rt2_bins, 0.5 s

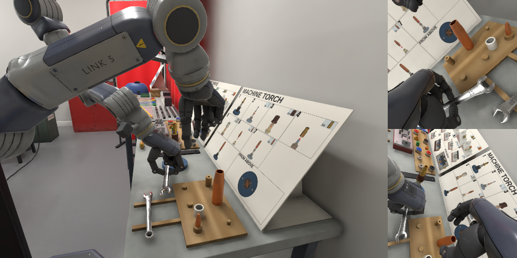R 526 -238 183, -1 0 -100, 62 79 0, 47, tips 15 16 125, 24 78 126, 6 78 126, -10 40 66, -22 39 59. L 474 -136 28, 0 0 -100, -99 13 0, 1, tips 18 -35 107, 19 -56 108, 6 -45 63, -10 -43 56, -22 -42 51. Base. Camera 432 -605 328, 23 92 -32, 97 -23 4

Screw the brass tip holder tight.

0 128 128 128 128 128 128 131 128 128 128 128 128 128 128 128 128 128 128 128 128 128 128 129 127 121 128 128 128 255 128 128 128 128 128 128 128 128 128 128 128 128 128 128 128 128 128 128
